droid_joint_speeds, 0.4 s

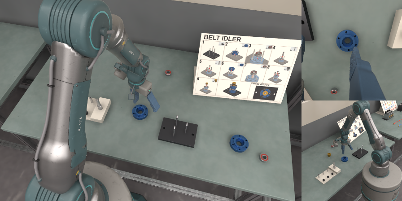R joints 6 33 119 9 28 1, 498 -33 104, 1 8 -100, 27 96 8, 90. Torso joints 268. Base. Camera -23 -268 938, 53 18 -83, 27 -96 -3

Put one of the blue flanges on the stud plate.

[-0.14, 0.20, -0.03, 0.05, -0.17, -0.03, 0.00, 0.000, 0.000, 0.000, 0.000]
